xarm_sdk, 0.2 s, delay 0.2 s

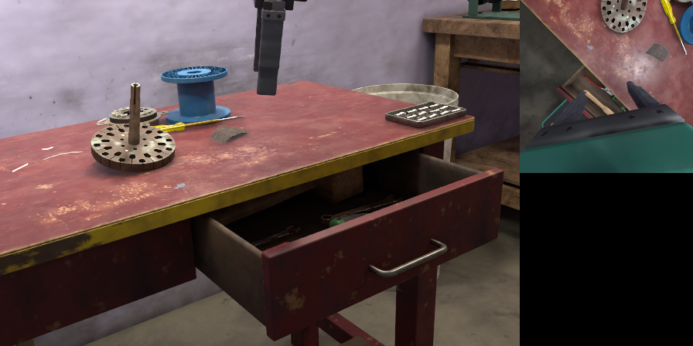R 191 -545 909, 5 -17 -98, -51 -85 12, 89. Camera 611 101 1049, -50 -80 -34, -84 55 -6
arm.set_servo_cartesian([190.8, -544.9, 909.4, 172.8, -7.3, -29.7])
arm.set_gripper_position(690)

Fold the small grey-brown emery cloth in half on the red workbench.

arm.set_servo_cartesian([160.6, -653.5, 886.6, 170.4, -15.9, -49.7])
arm.set_gripper_position(644)
